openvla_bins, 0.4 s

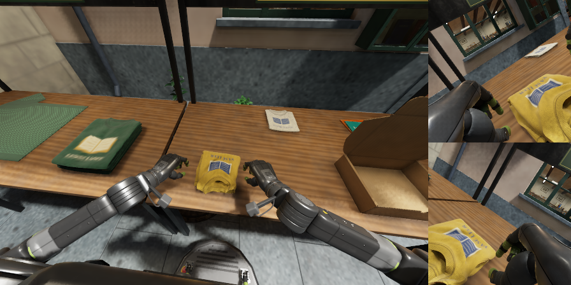R 123 120 548, -23 27 93, -14 -96 24, 10, tips 15 29 124, 15 65 125, 7 43 74, -10 41 65, -22 39 60. L -116 105 564, 33 32 89, -33 92 -21, 11, tips 15 -29 125, 15 -65 125, 7 -44 74, -10 -40 66, -21 -39 60. Base. Camera 1401, 0 -68 -73

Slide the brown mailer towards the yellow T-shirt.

141 104 138 99 128 102 27 128 128 128 128 128 128 128 128 128 128 128 128 128 128 128 123 101 141 105 123 159 28 128 128 128 128 128 128 128 128 128 128 128 128 128 128 128 128 128 128
